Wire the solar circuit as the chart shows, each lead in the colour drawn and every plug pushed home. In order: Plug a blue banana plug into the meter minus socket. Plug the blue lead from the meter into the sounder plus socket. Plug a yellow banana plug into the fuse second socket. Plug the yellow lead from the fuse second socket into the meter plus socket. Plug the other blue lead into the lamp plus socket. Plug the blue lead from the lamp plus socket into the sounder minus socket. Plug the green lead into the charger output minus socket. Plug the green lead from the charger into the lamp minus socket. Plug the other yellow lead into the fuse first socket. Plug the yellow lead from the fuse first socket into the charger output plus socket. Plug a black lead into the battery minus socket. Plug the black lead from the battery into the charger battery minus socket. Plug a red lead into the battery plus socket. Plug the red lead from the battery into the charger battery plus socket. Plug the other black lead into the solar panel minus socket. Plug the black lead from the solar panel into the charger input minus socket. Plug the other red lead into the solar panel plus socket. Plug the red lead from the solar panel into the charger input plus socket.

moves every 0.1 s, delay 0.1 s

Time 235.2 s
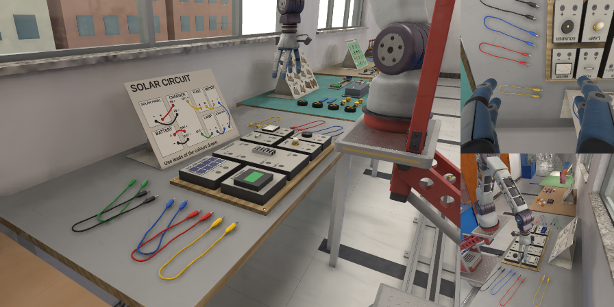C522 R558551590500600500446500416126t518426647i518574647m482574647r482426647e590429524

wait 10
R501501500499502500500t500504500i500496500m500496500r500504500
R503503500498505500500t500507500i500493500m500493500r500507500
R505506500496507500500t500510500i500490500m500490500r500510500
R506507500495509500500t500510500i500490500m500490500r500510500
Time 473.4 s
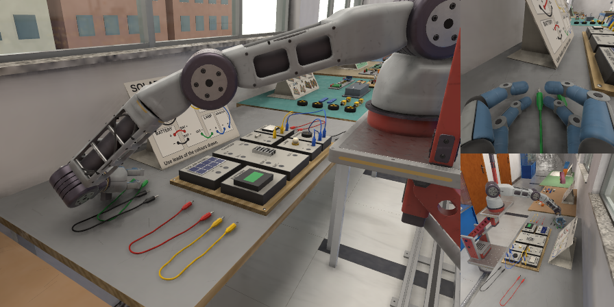C522 R427607471518536592598501481022t518480631i518518628m482517647r482482647e492528416

Rm500501500
hold
Rm500502500
R500501500
R500502500m500502500
hold
Rm500501500
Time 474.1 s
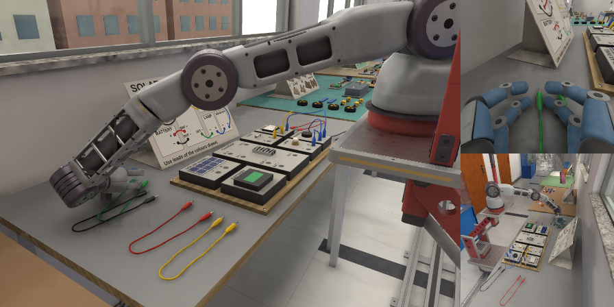C522 R427607471518536592598501481022t518480630i518518628m482518646r482482647e492529416

R501502500
Rm500500501
Rm500499501
hold
Rm500499501
hold
Rr500503500
Rm500497500r500514495
Rm500485494r500514495
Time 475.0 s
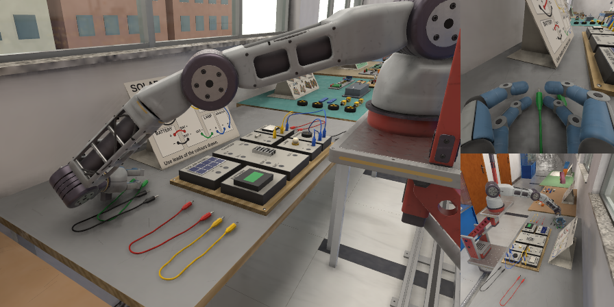C522 R427607471518536592598500481022t518480631i518518628m482517647r482486646e492528416

Rr500514495
Rr500512496
Rr500513495
hold
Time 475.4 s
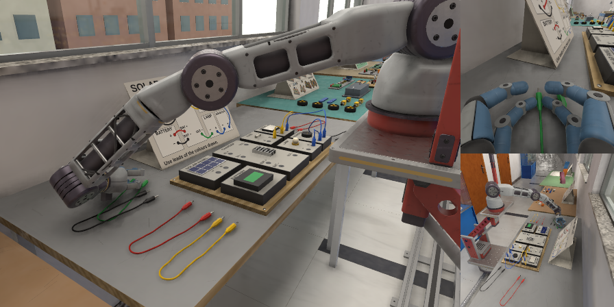C522 R427607471518536592598500481022t518480630i518518628m482515646r482492644e492528416

Rm500487495
Rr500511495
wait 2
R500498500
R500493499499500500500
R499486498498500500500
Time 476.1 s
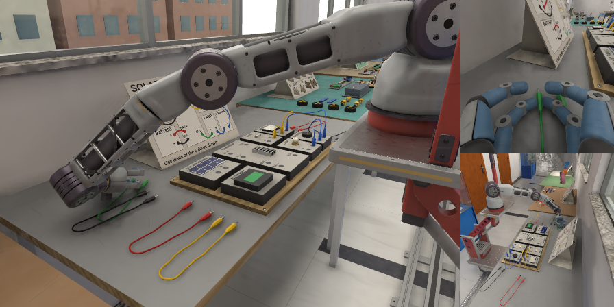C522 R427606471518536592598500481022t518480630i518518628m482515646r482493644e491526416

R498480496497500500500
R498475493494500500500
R499472489492499500500
R500469487490499500500
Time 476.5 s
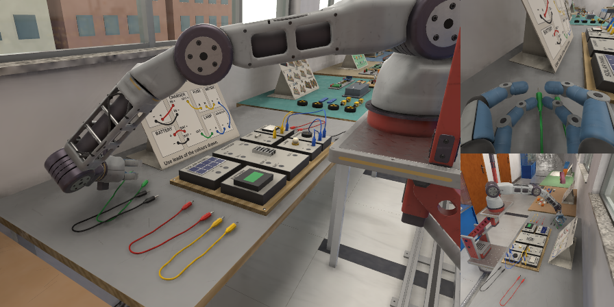C522 R427597468517543589598499481022t518480630i518518628m482515646r482493644e489511416

R501469485489500501500
R500468484488500502500
R500469483488500502500
R500469483488500503500
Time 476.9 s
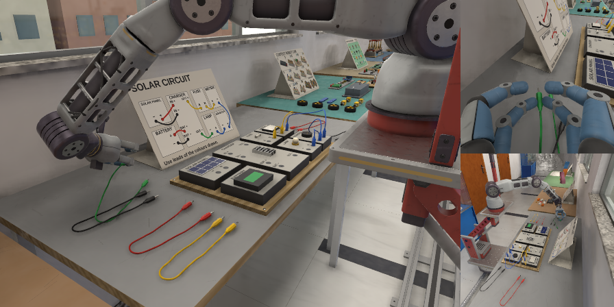C522 R427585462515556581598498483022t518480630i518518628m482515646r482493644e490489415

R500468483487500504500
R500467483487500505500
R501466483488501505500
R501466483488501506500
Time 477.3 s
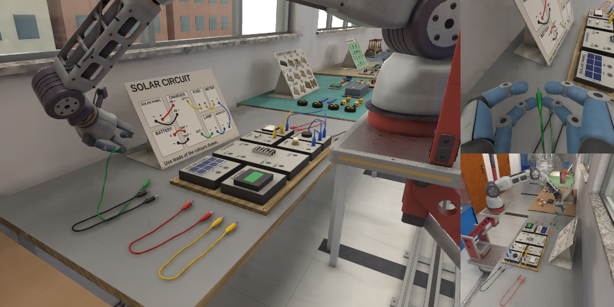C522 R427572454511570570598502483022t518480630i518518628m482515646r482493644e494470414

R500466484487501506500
R501466485487502507500
R503465487487503507500
R507463492487505506500
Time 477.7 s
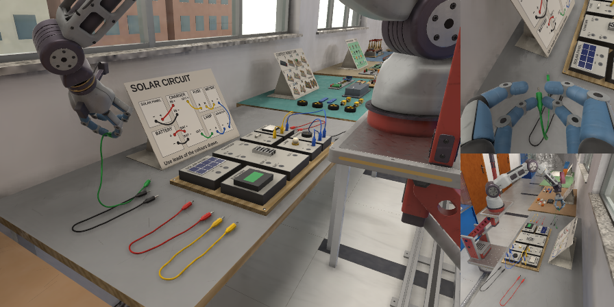C522 R428559447505582557598508480022t518480630i518518628m482515646r482493644e501453416

R509463497486506506500
R510465500485508506500
R510465501485508506500
R509465502486508506500
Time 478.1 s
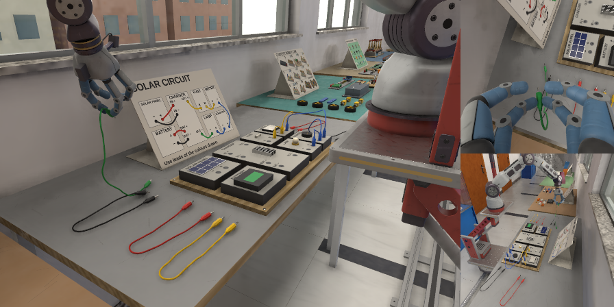C522 R431545446503592539594511469022t518480630i518518628m482515646r482493644e511438421

R509464503486508506500
R509463502486508507500
R509464502486508507500
R510463501486507508500
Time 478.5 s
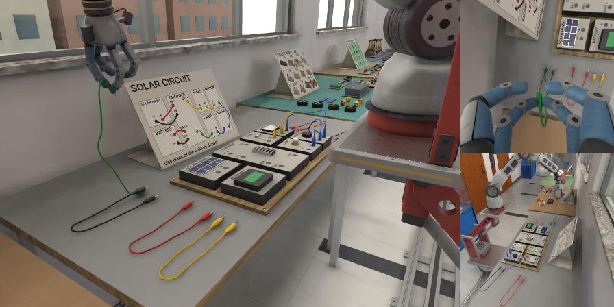C522 R435530447497598521589512456022t518480630i518518628m482515646r482493644e521427426

R510465501486507508500
R510465500487507508500
R509466499487507508500
R509469499489506508500
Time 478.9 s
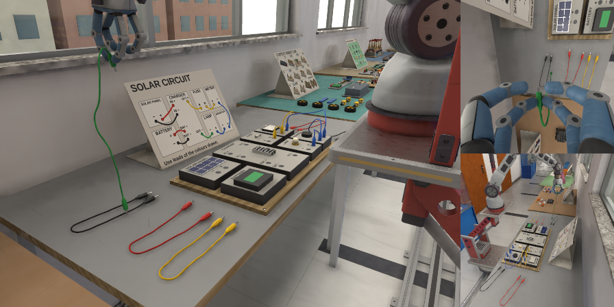C522 R438516446487599503583513445022t518480630i518518628m482515646r482493644e533418430

R508474500491505507500
R505481500493504505500
R503486500495503503500
R502492500
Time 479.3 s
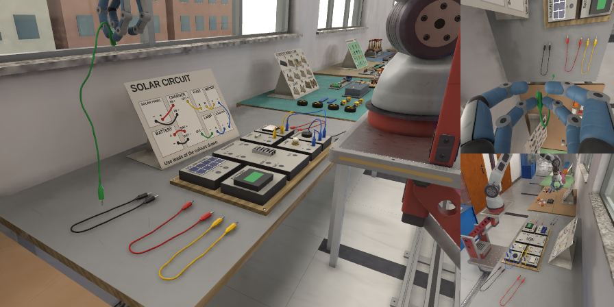C522 R441507446479598494578513439022t518480630i518518628m482515646r482493644e541413432

hold
hold
hold
hold
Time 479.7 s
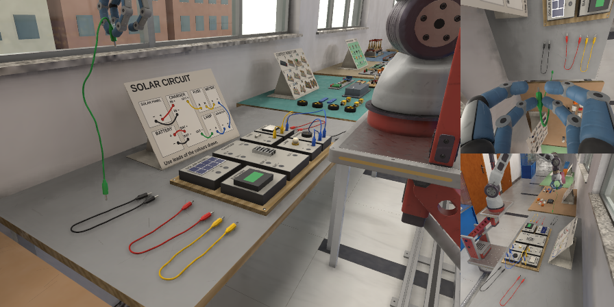C522 R441506446479597494578513439022t518480630i518518628m482515646r482493644e541413432

hold
hold
hold
hold
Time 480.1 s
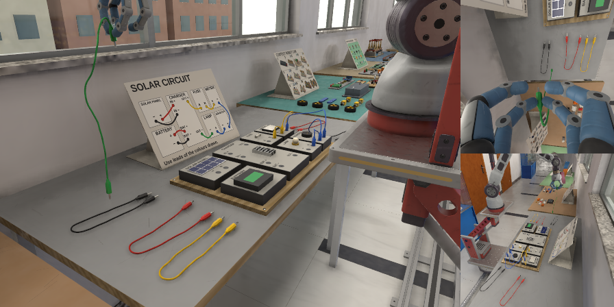C522 R441506446479597494578513439022t518480630i518518628m482515646r482493644e541413432

hold
hold
hold
hold
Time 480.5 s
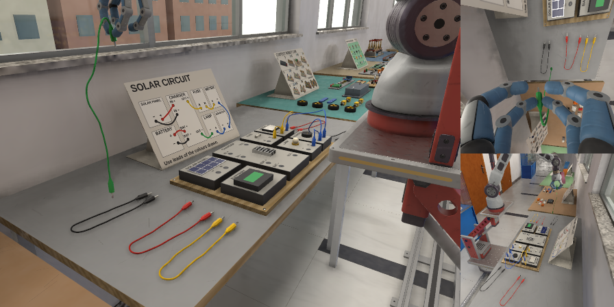C522 R441506446479597494578513439022t518480630i518518628m482515646r482493644e541413432

hold
hold
hold
hold
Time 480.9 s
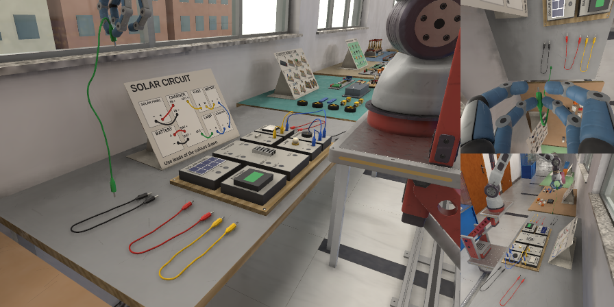C522 R441506446479597494578513439022t518480630i518518628m482515646r482493644e541413432

hold
hold
hold
hold
